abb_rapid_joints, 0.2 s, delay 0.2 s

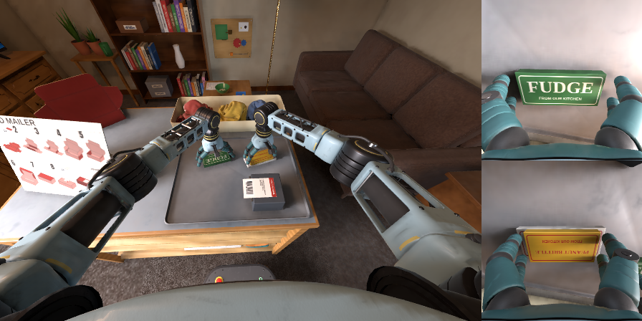R joints 69 15 -78 55 70 -83 -68, 581 -114 857, 0 0 -100, -30 96 0, 112, tips 19 -66 130, 19 66 130, -19 66 131, -19 -66 131. L joints 65 6 -68 44 60 -84 -39, 588 87 841, 0 0 -100, -28 96 0, 112, tips 18 80 122, 19 -80 123, -19 -80 122, -19 80 123. Torso joints 722. Base. Head -3 53. Camera 130 -4 1418, 60 -3 -80, -5 -100 0
T_ROB_R: MoveAbsJ [69.3,15.5,-78.5,55.4,70.0,-83.0,-68.1], vmax, fine, tool0;
T_ROB_R: g_MoveTo 111.7;
T_ROB_R: Set_thumb [18.6,-65.9,130.2];
T_ROB_R: Set_index [18.6,66.1,130.2];
T_ROB_R: Set_middle [-18.6,66.1,130.5];
T_ROB_R: Set_ring [-18.6,-65.9,130.7];
T_ROB_L: MoveAbsJ [64.9,6.3,-68.3,44.5,59.6,-84.1,-39.0], vmax, fine, tool0;
T_ROB_L: g_MoveTo 111.7;
T_ROB_L: Set_thumb [18.4,80.1,122.3];
T_ROB_L: Set_index [18.6,-79.7,122.7];
T_ROB_L: Set_middle [-18.6,-79.8,122.4];
T_ROB_L: Set_ring [-18.6,79.7,122.6];
Set_torso [722.2];
Set_base [0.0,0.0,0.0];
Set_head [-2.9,52.6];

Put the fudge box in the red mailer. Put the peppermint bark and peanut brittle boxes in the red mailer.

T_ROB_R: MoveAbsJ [67.9,14.3,-78.8,52.9,69.3,-81.1,-69.1], vmax, fine, tool0;
T_ROB_R: Set_thumb [18.6,-88.9,117.2];
T_ROB_R: Set_index [18.6,89.1,117.2];
T_ROB_R: Set_middle [-18.6,89.1,117.6];
T_ROB_R: Set_ring [-18.6,-89.0,116.8];
T_ROB_L: MoveAbsJ [64.9,6.1,-68.3,44.0,59.6,-84.0,-39.2], vmax, fine, tool0;
T_ROB_L: Set_thumb [18.4,80.3,122.2];
T_ROB_L: Set_index [18.6,-79.9,122.3];
T_ROB_L: Set_ring [-18.6,80.0,122.4];
